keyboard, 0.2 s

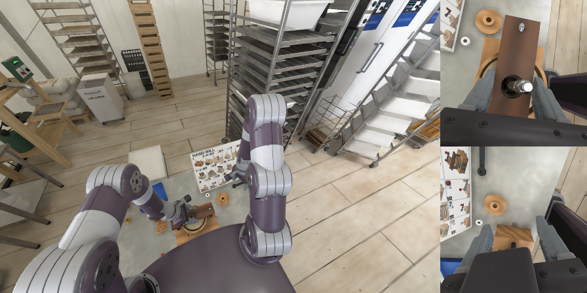R 107 698 390, 0 100 0, 68 0 -73, 68. L -137 771 253, 49 85 19, 36 0 -93, 57. Base. Camera 979, 0 73 68, 100 0 0

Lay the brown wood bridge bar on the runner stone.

L> a1 f7 w1 x10
